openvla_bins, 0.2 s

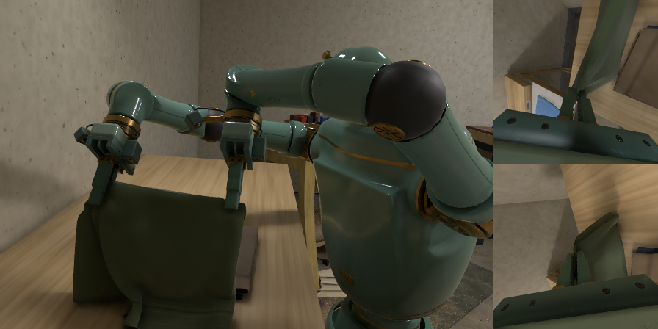R -254 59 602, -11 89 -45, 5 45 89, 7. L -23 63 575, -11 95 -28, 7 29 95, 9. Base. Camera 1231, 6 -96 -27

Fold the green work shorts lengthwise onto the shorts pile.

128 128 128 128 128 128 15 128 128 128 128 128 128 15 121 116 128
